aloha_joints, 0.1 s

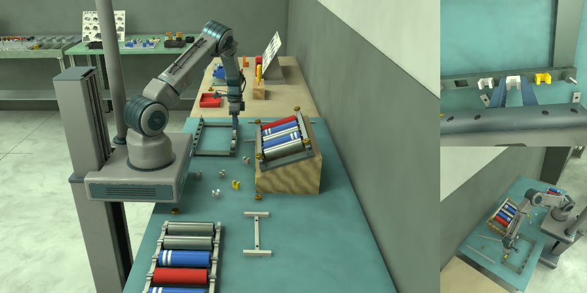R joints -48 55 24 88 -29 43 -96, 318 517 900, 0 0 -100, 1 100 0, 23. Torso joints 614. Base. Camera 401 -1125 1637, -8 89 -46, 100 8 -3
[-0.834, 0.957, 0.416, 1.532, -0.500, 0.758, -1.671, 0.21, 0.614, 0.000, 0.000, 0.000]

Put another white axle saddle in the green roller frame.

[-0.836, 0.967, 0.414, 1.526, -0.502, 0.755, -1.672, 0.14, 0.614, 0.000, 0.000, 0.000]
